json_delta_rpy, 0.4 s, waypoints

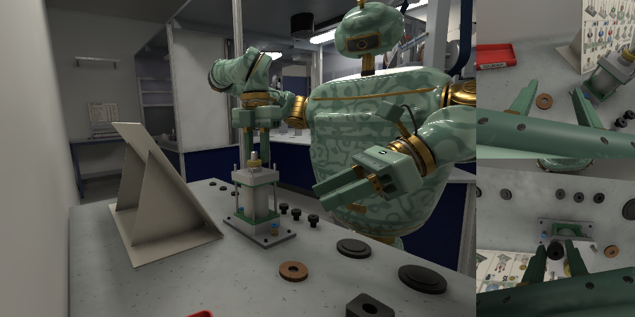R 463 -110 1015, 1 1 -100, -18 98 0, 31. L 532 111 985, 60 -67 -44, -74 -67 0, 57. Base. Camera 893 317 1125, -64 -74 -18, -75 66 -5

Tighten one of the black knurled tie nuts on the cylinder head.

{"right": {"position": {"x": 0.2, "y": -0.3, "z": -0.7}, "rotation": {"roll": -0.1, "pitch": 0.0, "yaw": 6.8}, "grip": 0.00}, "left": {"position": {"x": 0.0, "y": -0.1, "z": 0.0}}}
